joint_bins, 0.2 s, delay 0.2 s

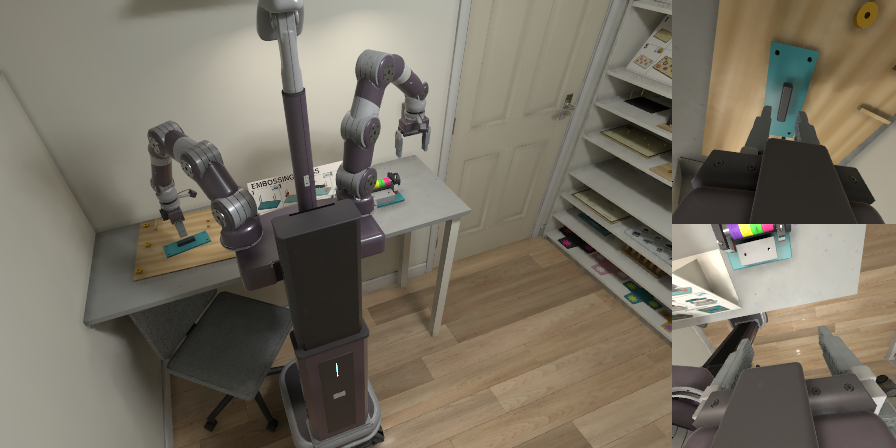R joints 59 9 4 115 0 52 -59, 231 -470 329, 0 0 -100, 0 -100 0, 94. L joints 31 40 31 81 0 29 70, 423 404 83, -1 0 -100, 98 19 -1, 36. Torso joints 906. Base. Camera -915 186 1094, 73 -22 -65, -33 -94 -5

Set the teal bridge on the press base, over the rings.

128 128 128 128 128 128 128 255 128 128 128 128 128 128 128 97 128 128 128 128
